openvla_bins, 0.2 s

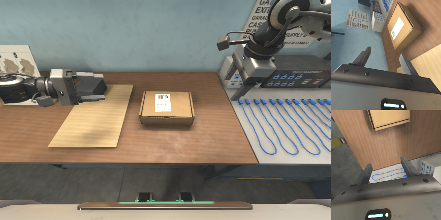R 221 -78 376, 0 50 87, 2 -87 50, 80. L -239 -81 416, 84 -12 53, -30 70 64, 80. Base. Head 0 52. Camera 497, 0 -62 -79

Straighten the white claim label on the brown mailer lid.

done
